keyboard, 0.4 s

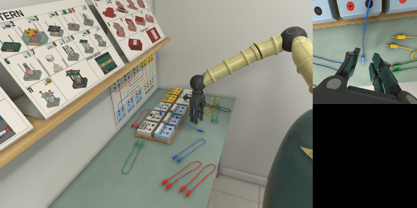R 192 747 1083, 0 100 0, 73 0 68, 36. Base. Camera 1647, -3 51 86, 100 6 0

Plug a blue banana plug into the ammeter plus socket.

> a2 f31 k4 l4
